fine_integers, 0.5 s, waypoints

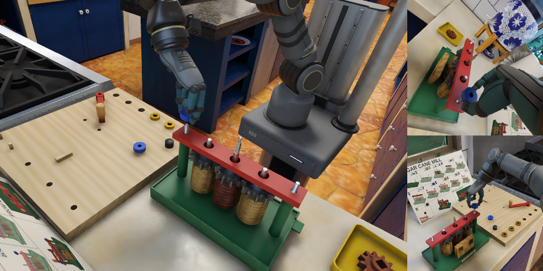R 526 -19 190, 0 0 -100, 26 97 0, 14, tips 13 21 104, 13 58 106, 5 37 55. Base. Camera 846 267 471, -63 -48 -61, -67 74 11
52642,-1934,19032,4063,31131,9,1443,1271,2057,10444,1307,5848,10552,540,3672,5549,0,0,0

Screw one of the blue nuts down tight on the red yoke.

52754,-1846,18254,4096,31134,18,1,1243,2468,10398,1371,5287,10445,540,3671,5560,21,-3,0
